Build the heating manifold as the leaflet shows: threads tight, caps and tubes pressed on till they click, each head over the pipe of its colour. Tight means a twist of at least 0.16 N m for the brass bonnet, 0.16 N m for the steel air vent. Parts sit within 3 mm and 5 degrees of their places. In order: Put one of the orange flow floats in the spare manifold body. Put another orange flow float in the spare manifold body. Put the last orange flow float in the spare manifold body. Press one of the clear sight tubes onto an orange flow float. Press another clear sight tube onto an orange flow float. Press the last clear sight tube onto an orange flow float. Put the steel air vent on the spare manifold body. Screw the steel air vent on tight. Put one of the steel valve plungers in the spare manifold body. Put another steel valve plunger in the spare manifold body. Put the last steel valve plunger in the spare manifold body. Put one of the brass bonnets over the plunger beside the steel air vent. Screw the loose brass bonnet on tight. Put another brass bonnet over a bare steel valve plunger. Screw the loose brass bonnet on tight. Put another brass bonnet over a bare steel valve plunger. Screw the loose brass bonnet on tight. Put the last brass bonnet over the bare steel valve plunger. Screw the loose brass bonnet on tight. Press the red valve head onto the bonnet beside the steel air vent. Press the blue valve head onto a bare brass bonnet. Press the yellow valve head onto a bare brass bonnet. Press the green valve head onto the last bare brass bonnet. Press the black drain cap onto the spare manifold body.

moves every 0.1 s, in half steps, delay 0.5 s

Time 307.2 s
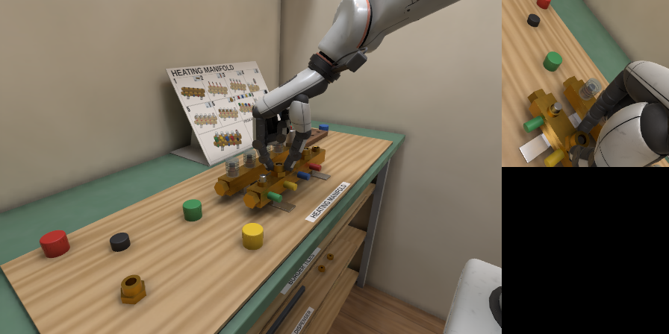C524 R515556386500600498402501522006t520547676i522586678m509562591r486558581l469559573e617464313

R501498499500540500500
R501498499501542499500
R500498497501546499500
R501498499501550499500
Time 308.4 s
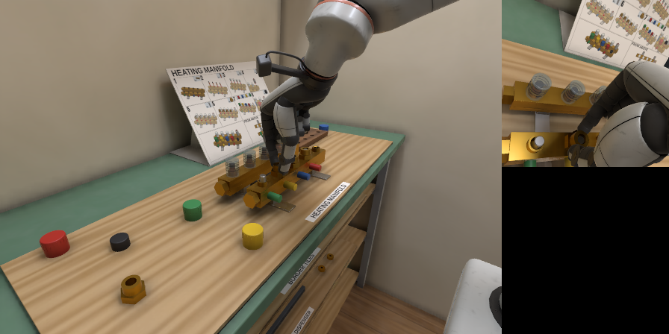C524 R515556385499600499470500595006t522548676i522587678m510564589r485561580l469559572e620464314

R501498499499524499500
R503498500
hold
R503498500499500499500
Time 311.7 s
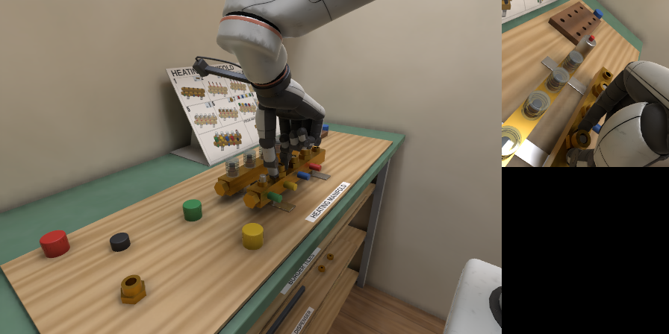C524 R515558386500600500555500584012t521543678i521590680m509562605r486557593l470556584e595466323

R501502499500526500500m500500496r500501496l501501497
R501502499500534500500m500500496r500501496l500501497
R501502499500534500500t505526492m500500496r500501496l500501497
R501502499499534499500
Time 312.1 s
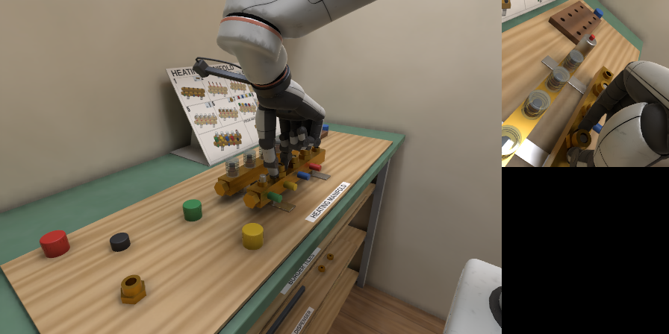C524 R515558385500600500555500584010t522544676i522588678m509562600r486557589l470556581e595466323

R501502499499534499500m500500496r499501497l500501497
R503502497499536499500
R503502497500536500500t509526492m500501497r499502498l500501498
R503502497500530500500
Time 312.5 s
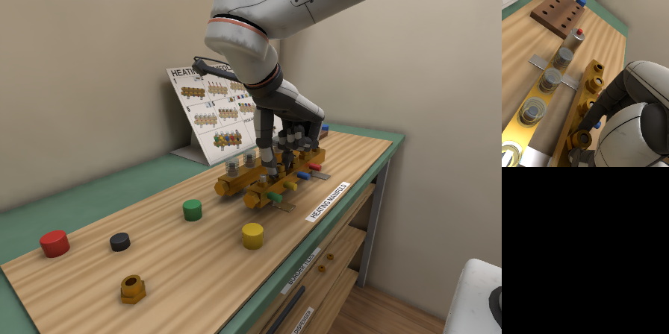C524 R515558386500600501569500572010t518544676i522588678m509562595r486558584l470558576e591467325

R503502497497524500500t510526492m500502499r500502498
R503502497497516500500
hold
Rt511526492
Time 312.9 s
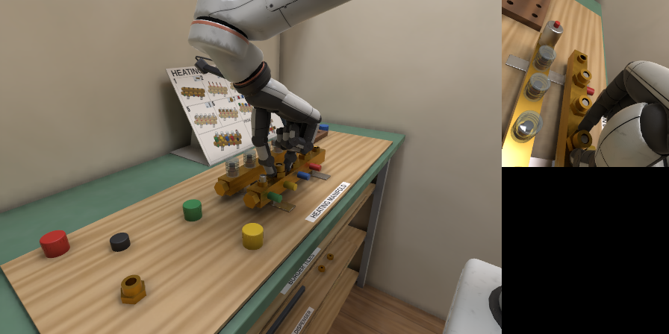C524 R515558386500600501585500553010t517544676i522588678m510562590r486559581l469559573e584469328

hold
R503498500500500500500
Rt512526492i504475492
hold
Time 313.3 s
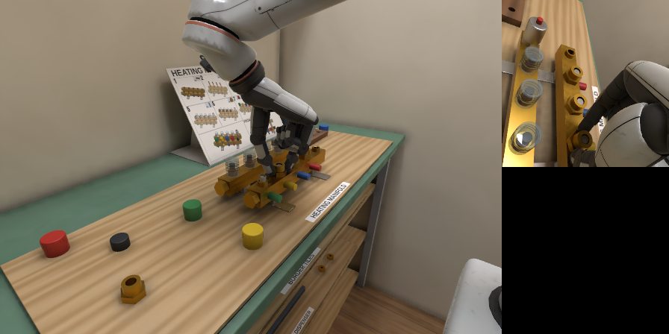C524 R515558386500600500591500540011t516544676i522588678m510564589r486561580l469559573e581471330

hold
Rt512525492i503477492
Rt506512497i501489497
Rt499500500i500501500
Rt500499500
Rt501499500i500502500
Rt501498500i500502500
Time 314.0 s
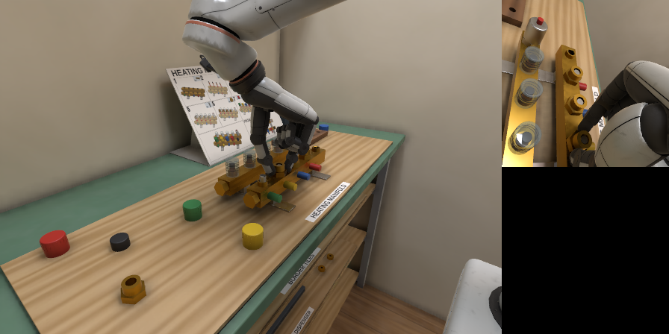C524 R515558386500600500591500541011t517544676i522588678m510564589r486561579l469559573e581471330

Rt501497500i500503500
Rt503495500i500506500m500501504r500497504l500500503
Rt503496500i499506499m499498509r500497509l500499505
Rt503498501i499506500m499499506r500497509l502496506
Rt502500500i499502500m499498509r500499504l501497507
R501492499i500499500m500501505r500500503l500500504
R501482499500502500500i500498500m500502505r500500503l500501504
R500470497t501500500m500500503l500500503
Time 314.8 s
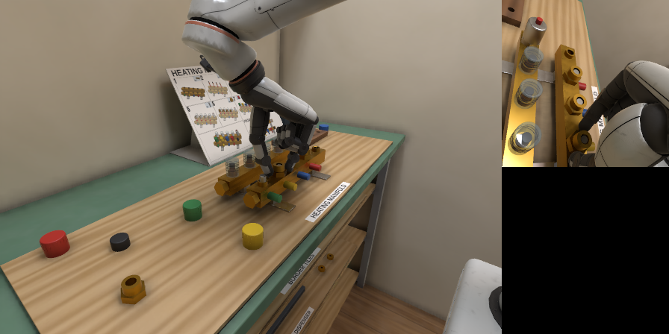C524 R515558386500600500591500541018t517539676i522593678m510564590r486560580l469559573e581471330

R500460494t501499500i500501500m500499505r500500504l501498503
R485458478500480500500t501503500i500497500m500498503r500500502l501499501
R464462457500448500500t500499500i500499500m500500502r500500502l501500501
R450474436500426500500m500500501
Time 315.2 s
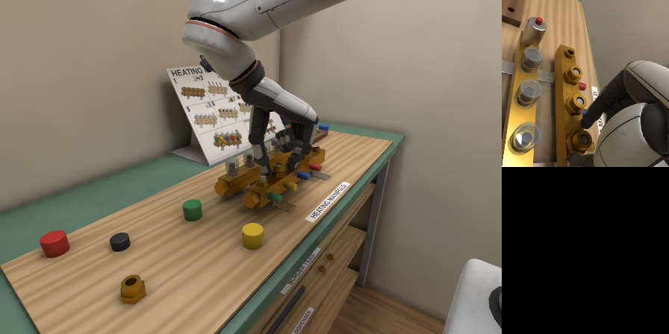C524 R515558386500600500591500540022t520537676i521598678m509562600r486557588l469556581e581471330

R445488430500418500500
R442496427500416500500
R441498428500414503500
R442498427499414504500
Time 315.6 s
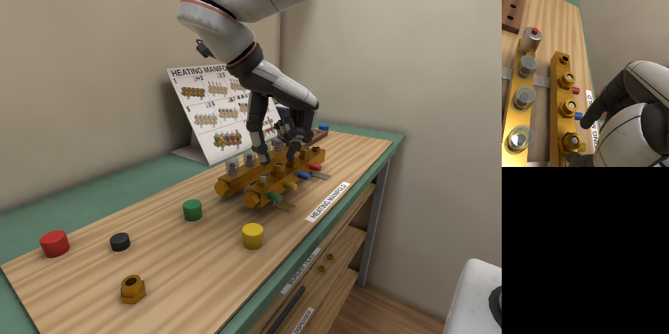C524 R513550384500600500589500545021t521537676i522598678m509562605r486557593l470555584e582470329

R442496427499414504500
R443496428499414504500
R444498431497414503500
R442498433497416503500
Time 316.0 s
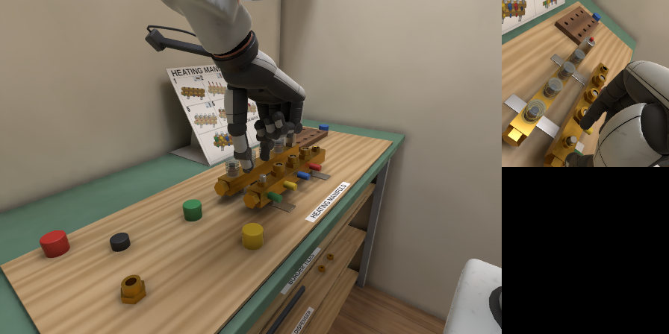C524 R501547369502600500549499587022t521536676i522596678m509562605r486557594l470556585e589467321

R442498430496416504500
R445498430498414506500
R445502430498416506500
R447506436496422504500
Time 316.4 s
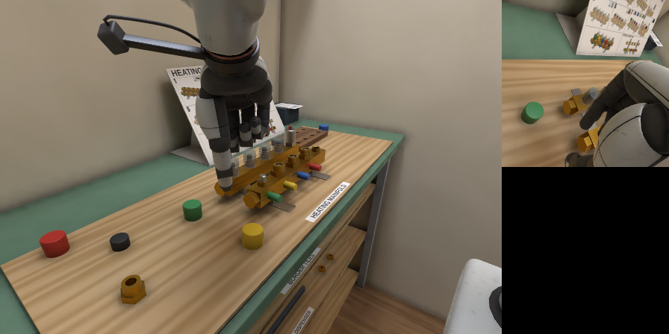C524 R488547354502600501486500599022t521536676i522597678m509562605r486557594l470556585e598465318

R455510449496434504500
R461514457495440506500
R464528460495446506500
R467544462496452504500
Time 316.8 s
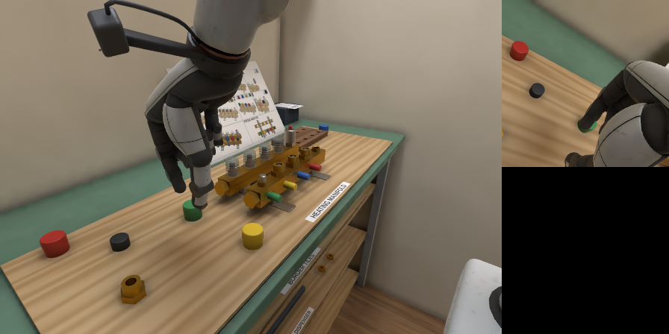C524 R475547339503600501430501572022t521536676i522597678m509562605r486557594l470556585e602464318

R477548474496466502500
R491538489
R500522497
hold
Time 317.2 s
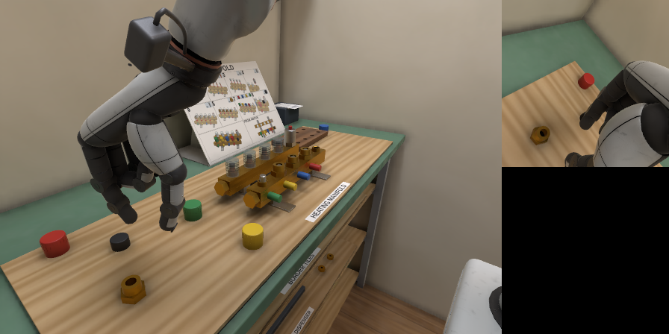C524 R465550326502600502403502526022t521536676i522596678m509562605r486557594l470556585e598465318

R503500500
hold
hold
hold
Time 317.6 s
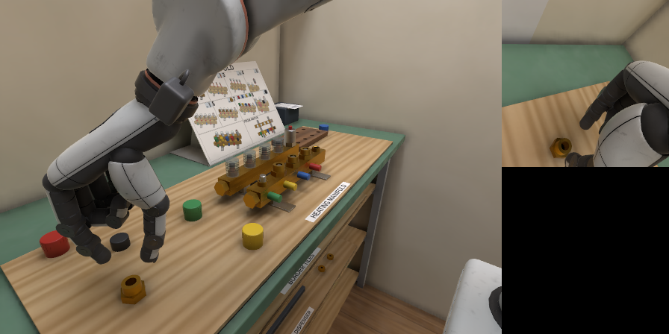C524 R459559320502600501400502500022t521536676i522597678m509562605r486557594l470556585e591466319

R503518500
R503538500
R503546500
R500536500
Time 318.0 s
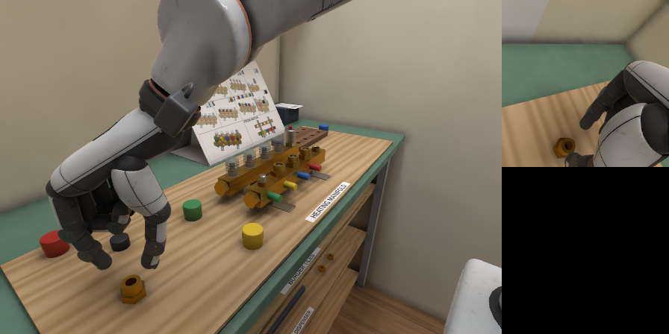C524 R459560320501600500400501501022t521536676i522597678m509562605r486557594l470556585e591466319

R501524501
R503512500
hold
hold
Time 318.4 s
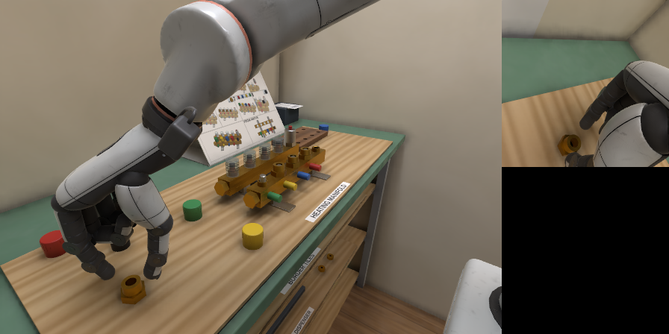C524 R459566319501600500400501501022t521536676i522597678m509562605r486557594l470556585e590467319

hold
hold
Rt500505500i500495500
Rt500510500i500489500
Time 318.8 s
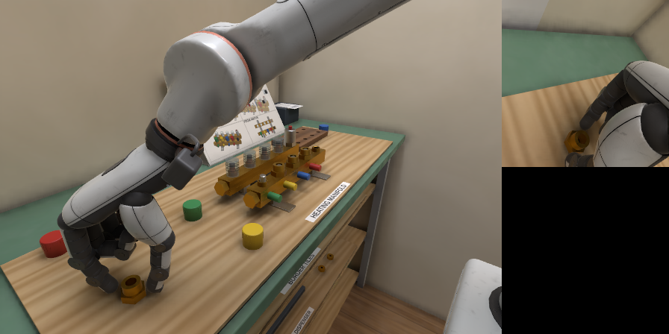C524 R459571319501600500400501501022t521536676i522597678m509562605r486557594l470556585e587467319

Rt500511500i500488500
Rt500510500i501488500
Rt500500499i500496499
Rt501504498i501494497m500500497r500501498l500500498
R503490503i501494497m500500496r500501496l500500496
R504468504t501511498i502489497m500499495r500500496
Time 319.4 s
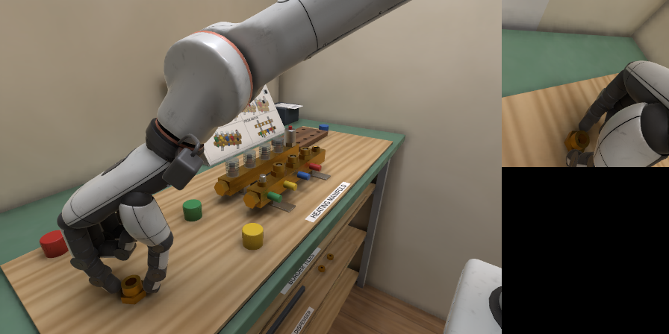C524 R459571319501600500400501501012t521542676i522590678m509562606r486557594l470556585e588467319

R509440511499494501500t500511498m500500495r500500496l501500496
R521418524500482500500t500512498i501489498m500500495r500501496l501501497
R533420538500470500500t501513497i502488497m500500496l501501497
R539442543500464500500t501513497i502487496m500500496r500501497l500501497
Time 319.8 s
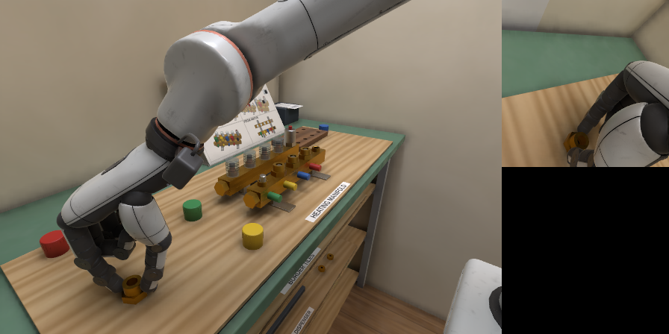C524 R459570319501600500400501501009t521544676i522586678m509562604r486557593l470556584e588467319

R541462544499460499500t501514496i502485495m500501496r499501497
R544470550499456499500t501515496r499501497l500501498
R552480559499454499500t502517495i503484495m500501497r499501497l500501498
R556486566499452499500
